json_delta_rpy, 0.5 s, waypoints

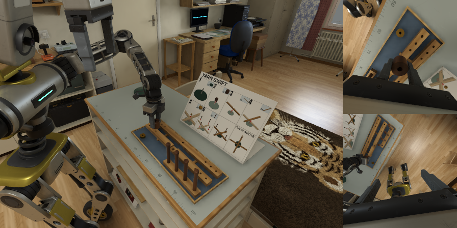R 386 -115 530, 0 0 -100, 0 -100 0, 110. L 440 188 115, 1 -1 -100, 42 91 -1, 39. Base. Camera 574 -520 661, -7 82 -57, 100 8 0

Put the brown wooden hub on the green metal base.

{"right": {"position": {"x": 0.0, "y": 0.2, "z": 0.4}, "rotation": {"roll": 0.0, "pitch": -0.1, "yaw": 0.0}}, "left": {"position": {"x": -58.8, "y": 182.1, "z": 4.3}, "rotation": {"roll": 0.5, "pitch": 0.5, "yaw": 0.0}, "grip": 0.00}}
